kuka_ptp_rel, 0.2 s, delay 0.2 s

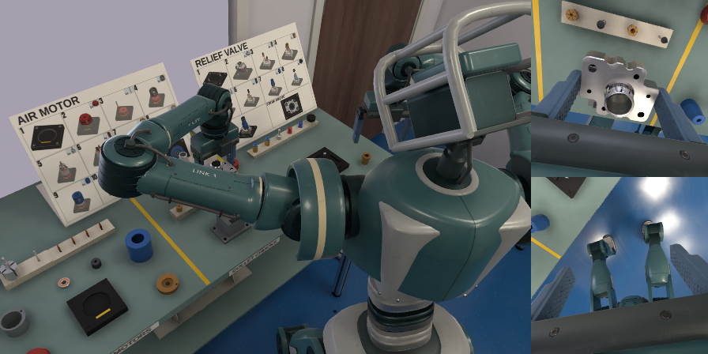R joints 98 20 -76 110 -77 103 -88, 351 -26 242, 0 0 -100, 0 -100 0, 110. L joints -17 105 15 121 -79 80 -110, 351 378 152, 0 0 -100, 58 -81 0, 82. Torso joints 406. Base. Camera -463 383 920, 71 -11 -70, -11 -99 5

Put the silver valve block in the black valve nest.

R: PTP_REL {A1 -0.02, A2 -0.04, A3 -0.03, A4 -0.10, A5 -0.02, A6 0.00, A7 -0.06}
L: PTP_REL {A1 -0.14, A2 0.07, A3 0.04, A4 -0.09, A5 0.04, A6 -0.09, A7 -0.06}
L: GRIP(71.8)
SET_base({forward 17.2, left -35.5, turn_left 0.05})
